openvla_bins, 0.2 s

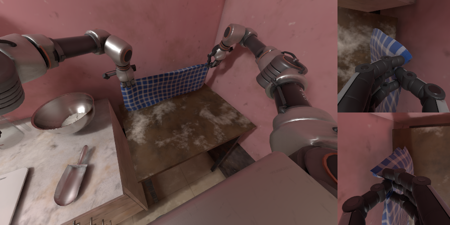R 282 -328 826, -19 30 93, 42 89 -20, 0, tips 0 -12 145, 23 -8 142, 0 5 148, -23 -2 144. L -227 -159 663, -20 30 93, -42 -89 19, 0, tips 0 11 144, 23 7 142, 0 -5 148, -23 6 144. Base. Head -24 46. Camera 602, 0 -70 -72

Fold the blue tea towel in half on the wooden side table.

136 152 129 131 127 129 0 128 128 128 128 128 128 128 128 128 128 128 128 136 151 128 130 126 128 0 128 128 128 128 128 128 128 128 128 128 128 128 128 128 128 128 128
